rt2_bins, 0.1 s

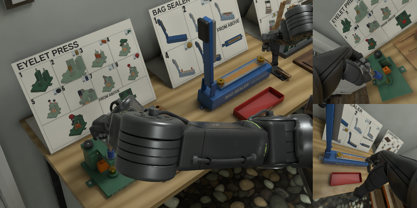R 466 89 279, 0 0 -100, 100 0 0, 81, tips 13 -10 103, 18 89 104, 3 89 105, -11 90 102, -24 88 86. L 270 555 160, 1 2 -100, -71 -70 -2, 16, tips 13 -24 104, 21 -52 105, 5 -53 105, -8 -36 47, -18 -35 42. Base. Camera -425 475 939, 73 -5 -68, -5 -100 1

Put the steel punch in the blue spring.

0 128 128 128 128 128 128 0 128 128 128 128 128 128 128 128 128 128 128 128 128 128 128 128 128 126 128 128 128 251 128 128 128 128 128 128 128 128 128 128 128 128 128 128 128 128 128 128
